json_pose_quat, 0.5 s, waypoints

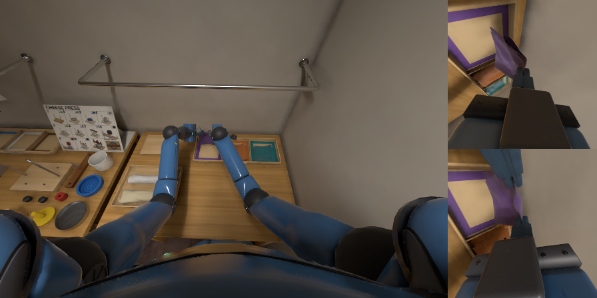R 710 29 174, 70 11 -70, 71 -5 70, 3. L 714 116 176, 60 -49 -63, 70 -5 71, 3. Base. Camera 104 -2 832, 59 -2 -81, -3 -100 0
{"right": {"position": [0.710, 0.029, 0.174], "rotation": [0.226, 0.652, 0.652, 0.314], "gripper": 0.003}, "left": {"position": [0.714, 0.116, 0.176], "rotation": [0.420, 0.717, 0.547, 0.099], "gripper": 0.003}, "base": [0.000, 0.000, 0.000]}

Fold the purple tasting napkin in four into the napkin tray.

{"right": {"position": [0.768, 0.026, 0.156], "rotation": [0.263, 0.632, 0.640, 0.348], "gripper": 0.001}, "left": {"position": [0.772, 0.115, 0.159], "rotation": [0.451, 0.709, 0.525, 0.137], "gripper": 0.004}}
